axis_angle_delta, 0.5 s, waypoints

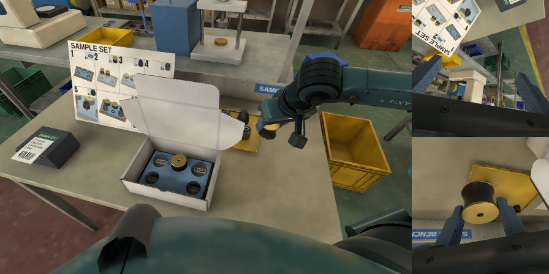R 403 -299 183, 42 -5 -91, 13 99 0, 48. L 562 263 456, 60 18 -78, -27 96 1, 110. Base. Head -17 49. Camera 104 -23 549, 63 -20 -75, -30 -96 0

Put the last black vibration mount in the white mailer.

right position: -3.6 7.1 -0.7; rotation: 0.00 0.03 -1.00 10.7; gripper: 3.9
left position: 0.0 0.0 0.0
base: 0.0 0.0 0.0
